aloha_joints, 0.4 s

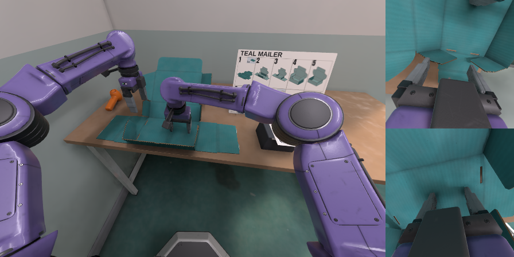R joints 120 -2 65 68 -32 -93 96, 541 61 17, 14 -2 -99, -12 -99 0, 70. L joints 125 25 57 56 -13 -121 -32, 606 240 109, -4 1 -100, -99 13 4, 94. Torso joints 506. Base. Head 1 45. Camera 130 0 425, 71 1 -70, 1 -100 0
[2.186, 0.437, 0.995, 0.970, -0.224, -2.119, -0.567, 1.00, 2.100, -0.028, 1.142, 1.190, -0.557, -1.624, 1.679, 0.75, 0.506, 0.000, 0.000, 0.000, 0.011, 0.781]

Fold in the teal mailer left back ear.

[2.250, 0.508, 0.939, 1.138, -0.055, -2.272, -0.412, 1.00, 2.086, -0.032, 1.135, 1.189, -0.568, -1.613, 1.674, 0.75, 0.505, 0.000, 0.000, 0.000, 0.012, 0.780]
